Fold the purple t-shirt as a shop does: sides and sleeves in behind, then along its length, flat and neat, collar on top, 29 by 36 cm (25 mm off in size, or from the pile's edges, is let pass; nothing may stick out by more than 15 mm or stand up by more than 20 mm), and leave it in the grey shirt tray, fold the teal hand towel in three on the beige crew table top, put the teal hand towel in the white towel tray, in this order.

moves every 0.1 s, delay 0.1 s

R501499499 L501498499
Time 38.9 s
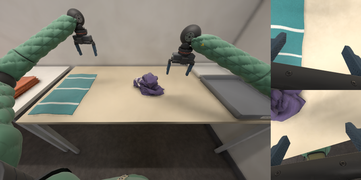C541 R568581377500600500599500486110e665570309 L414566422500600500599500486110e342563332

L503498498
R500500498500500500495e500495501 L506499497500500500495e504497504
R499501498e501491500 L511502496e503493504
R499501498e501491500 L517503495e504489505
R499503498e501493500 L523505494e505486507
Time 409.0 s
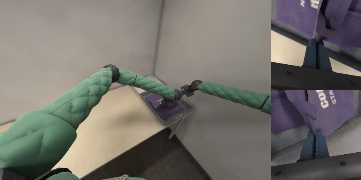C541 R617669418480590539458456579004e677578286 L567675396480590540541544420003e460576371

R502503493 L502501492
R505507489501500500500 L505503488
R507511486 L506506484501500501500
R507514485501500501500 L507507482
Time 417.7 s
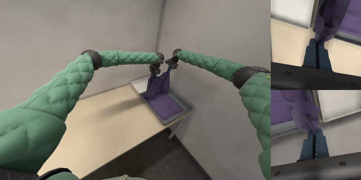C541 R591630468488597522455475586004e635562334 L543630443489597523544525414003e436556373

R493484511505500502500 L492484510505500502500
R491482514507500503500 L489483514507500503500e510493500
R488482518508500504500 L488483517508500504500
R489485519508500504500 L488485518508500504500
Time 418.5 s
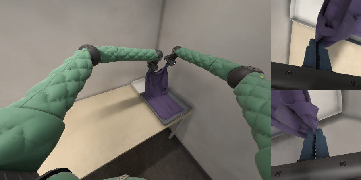C541 R585622482480591538458457580004e630564337 L536622456481590539542543420003e436549373

R487505520508500504500 L486505520508500504500
R488505519508501504500 L487506519508500504500e517508501
R488508518508500504500 L488508518508500504500
R489510518508500503500 L489510518508500504500
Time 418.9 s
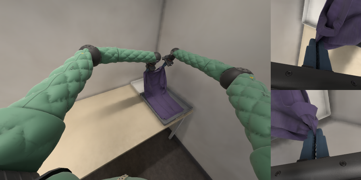C541 R580625490475585547461447575004e625567339 L531625464476584548539554425003e437549372

R489515517508500503500 L489515517507500504500
R488515516508500503500 L490516517507500503500
R492512512506500503500 L491514513506500502500
R493507507505501502500 L493509509505500502500
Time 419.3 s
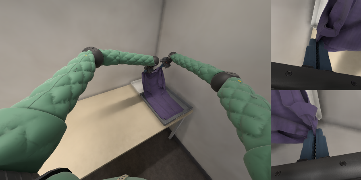C541 R577632498471578555463438569004e618575342 L527631472472578556536563431003e440553373

R496501502503501501500
L499499499
L499497498
hold
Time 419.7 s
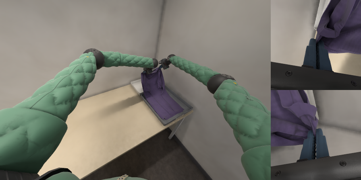C541 R575635501470575558465434567004e616578342 L526634475470575559535566434003e441554372

hold
hold
hold
L498499499
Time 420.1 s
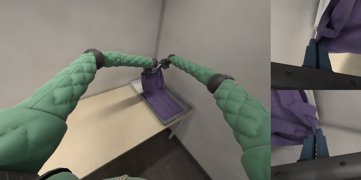C541 R575635501470575558465434567004e616578343 L526634475470575559535566434003e441554373

hold
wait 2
R499496498 L499498499
hold
R499496498
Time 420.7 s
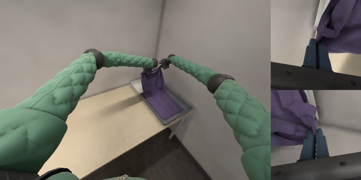C541 R575635501470575558465434567004e616578343 L526634475470575559535566434003e441555373

R501496496 L501498497 B501500501
R505496492 L505498494500501500500 B504499504
R510497488501501500500 L509498491500502500500 B507498507
R514498486500502500500 L512499489500502500500 B509497509
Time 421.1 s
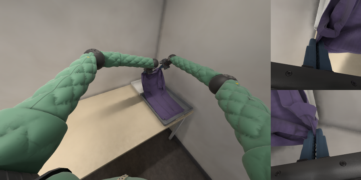C541 R577634499470575559465434567004e619578341 L528634474471575559534566433003e442555373

R517499483500503500500 L515500486500502500500 B511496511
R519497480500503500500e513502493 L517499484500503500500e518505501 B512495513
R521497477501503500500e517501491 L518498482500503500500 B514495515
R522495475501503500500 L519496481500503500500 B515495516
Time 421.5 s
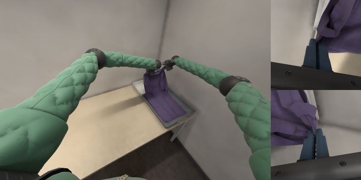C541 R584635492472575560468434568004e629577335 L534635468473575560532566432003e443554372

R521497474500503500500 L518497481500503500500 B515495516
R519498476499503500500 L517499481500503500500 B514495515
R518497476500502500500 L517498482500503500500 B514496515
R517497479500502500500 L515498484500502500500 B512496513
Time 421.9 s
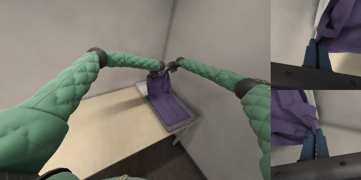C541 R593635483475575561471434570004e642575326 L542634461476575562529566431003e446553372

R514497481500502500500 L513498485500502500500 B511496511
R511497485500502500500 L510498487 B509497509
R507497489 L506498491500501500500e514506499 B506498506
R502497493 L501499495 B503499503
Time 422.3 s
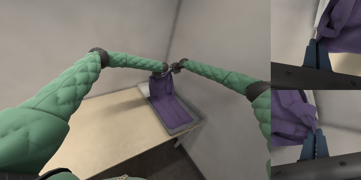C541 R599635476477575562473434570004e650574320 L547634456477575562527566430003e448553372

R499497496
L499498498
hold
hold
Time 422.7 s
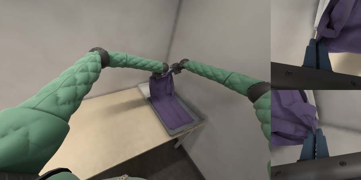C541 R600635475477575562473434570004e651574320 L548635456477575562527566430003e448553373

hold
L499498499
R498498498
hold
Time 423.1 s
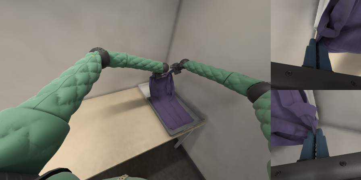C541 R600635476477575561473434570004e651575320 L548635456477575562527566430003e448553373

L498498498
hold
hold
hold
hold
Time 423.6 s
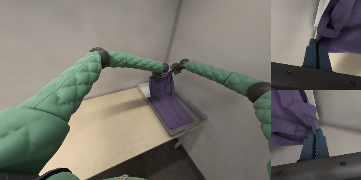C541 R600635475477575562473434570004e651575320 L548635456477575562527566430003e448553373

hold
R496503504 L496504505
R493509511 L493510512
R489517518 L490517518
R488520523 L489521523
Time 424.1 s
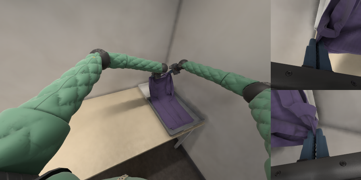C541 R598638479476575561473434570004e648576323 L546638459477575562527566430003e448555373

R488523525 L488524525
R488523525 L488523526e521528498
R488522524 L488523525e522528497
R488518522 L489520522e521528496
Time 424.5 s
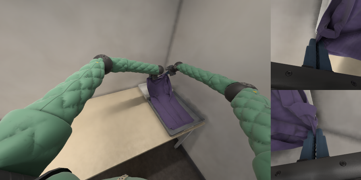C541 R594649489476576561473434571004e636583330 L542649470477575562527566429003e451562372

R490516518 L489518519e522527496
R491511514 L491514515
R495504507 L495506508
hold
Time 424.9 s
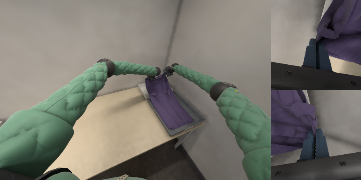C541 R591656497476575561473434570004e622588337 L539656478477575562527566430003e454568371

hold
hold
hold
R498498499 L499500499
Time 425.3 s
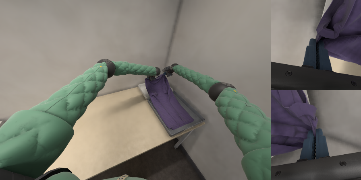C541 R591656498476575561473434570004e621588338 L539656478477575562527566430003e455568372

R498504499e473512511 L498505499e515520497
R498511498e475520510 L498513499e515527497
R499518498e475528510 L498521499e515534497
R499522498e474532510 L500524499e516537497
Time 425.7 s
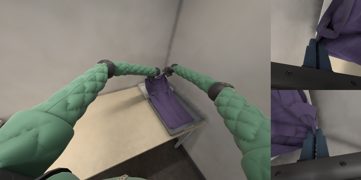C541 R591657498477575561473434570004e620587339 L539657478477575562527566430003e455568372

R499523498e474533510 L499524499e515538497
R499520498e475531509 L499522499e514536497
R498518497e475530509 L498520498e514535497
R498515497e475528509 L499518498e514532497
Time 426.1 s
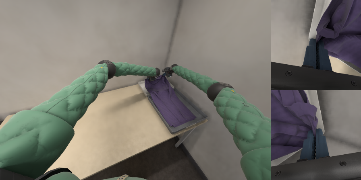C541 R591658498476575561473434570004e619588339 L539658478477575562527566430003e455569371

R498513497e476526509 L498515498e514530497
R499513498e476525510 L499515499e515530497
R499516498e475528510 L499518499e515532497
R499516498e476528509 L499518499e514532497
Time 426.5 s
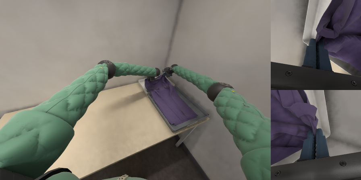C541 R591658498477575561473434570004e619588339 L539658478477575562527566430003e455569372

R499512498e479525509 L499513499e512529498
Re479517510 L499505499
L499499498
R498494497
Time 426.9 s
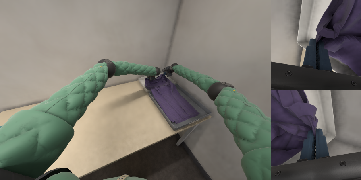C541 R591656498476575561473434570004e620588339 L539656478477575562527566430003e455569372

hold
hold
hold
hold
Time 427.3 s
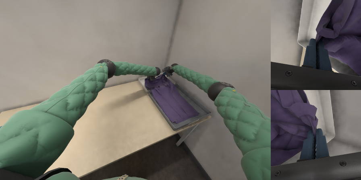C541 R591656498477575562473434570004e620588339 L539656478477575562527566430003e455569372

hold
hold
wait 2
R499498497 L498500499
R499501497 L498503499
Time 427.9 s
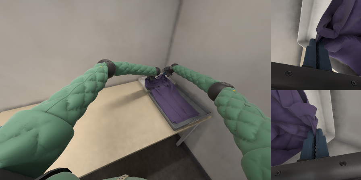C541 R591656498477575562473434570004e620588339 L539656478477575562527566430003e455569372

R500504497 L499505499
R500506497 L499506500
R499507497 L499506500
R499507497 L499506499
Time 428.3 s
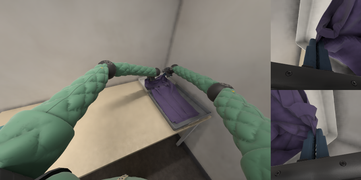C541 R591659498476575561473434570004e619590339 L539659479477575562527566430003e456571372

R499504497 L499505499
R499502497500500500515 L498504499
R498499497500500500509
hold
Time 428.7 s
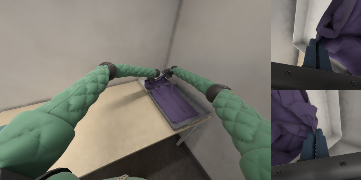C541 R592663497476575561473434570009e618592339 L539662479477575562527566430003e457573371

hold
R499496498501500499513
L499499499
R499496498500500500500
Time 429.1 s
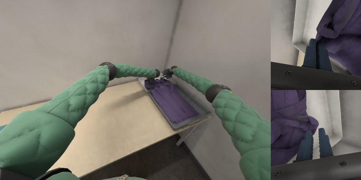C541 R591663497476575562473434570014e618592339 L539662479477575562527566430003e457573371

hold
R499495497
R500491495
R502485491500500499503
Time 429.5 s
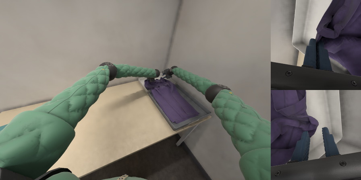C541 R591663497476575561473434570026e618592339 L539662479477575562527566430003e457573371

R504479487499500499500
R505475484498500499504e505490500
R505475482498500499500
R505478481498501499500
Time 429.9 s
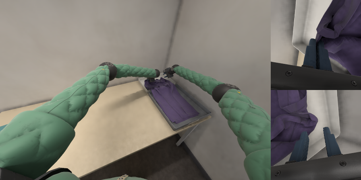C541 R593657493477576560473435571030e626587335 L539662479477575562527566430003e457573371

R504484481497502500500
R502489481496504501500
R501492479495506502500
R502491477494508503500
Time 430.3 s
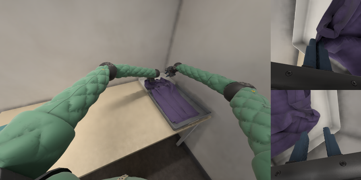C541 R595651486479579558475438575030e635582331 L539662479477575562527566430003e457573372

R501491476493510503500e503495499
R501493476492511503500e501494500
R500494475491512504500e500495501
R500494475490513505505
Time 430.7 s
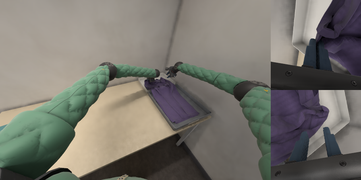C541 R596648477483583553488445583030e642577327 L539662479477575562527566430003e456573372

R499495476489514505500
R499496477489514504500
R499496479489515504497
R499496481490514505500
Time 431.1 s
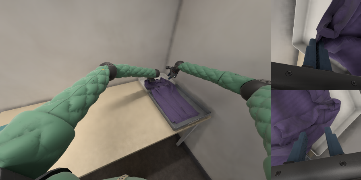C541 R596647467486589544509457590035e646574325 L539662479477575562527566430003e457573372

R497497483490514505500
R498498485491514504500
R497498489493514504500e488503510
R498499491495515504500e490502508
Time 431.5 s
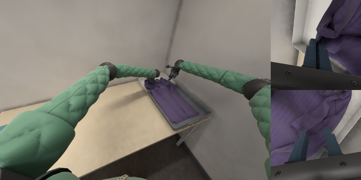C541 R596647461488593534530471591032e647572324 L539662479477575562527566430003e456573372

R498500492496516504500e490504508
R498502492496517504500e489508509
R497502493496518504500e489507508
R497503493495519505504
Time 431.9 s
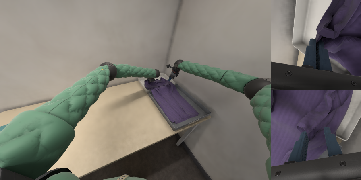C541 R596648458490595530551479583032e648571324 L539662479477575562527566430003e457573372

R498503494495519504500
R498503494496518504500
R497503494497516504497
R498503494496515504500
